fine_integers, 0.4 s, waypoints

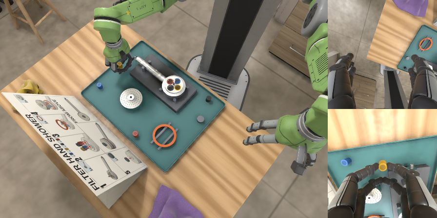R 446 -377 67, 1 0 -100, -89 46 -1, 14, tips 18 -14 147, 18 16 147, -18 6 143, -18 -5 143. L 632 187 294, 0 0 -100, 0 -100 0, 126, tips 18 74 147, 18 -74 147, -18 -74 147, -18 74 147. Base. Camera 869 -20 887, -35 -15 -92, -37 93 -1
44627,-37651,6692,-16242,26837,-49,1375,1839,-1355,14669,1842,1620,14691,-1842,629,14326,-1842,-459,14290,63228,18727,29431,-31399,-4,35,12610,1842,7400,14657,1842,-7406,14654,-1842,-7406,14654,-1842,7408,14654,0,0,0

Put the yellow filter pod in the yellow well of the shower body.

45243,-25024,15804,-17006,26417,-13,25,1839,364,13914,1842,-941,13519,-1842,-749,13591,-1842,927,13538,63235,18823,29417,-31411,-4,10,12610,1842,7401,14657,1842,-7408,14653,-1842,-7408,14653,-1842,7409,14653,3,7,-1
